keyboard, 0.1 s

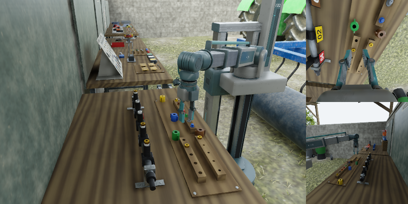R 131 420 771, 0 100 0, 90 0 44, 31. Camera 568, 0 41 91, 100 1 0

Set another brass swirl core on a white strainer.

> d13 f13 w2 e3
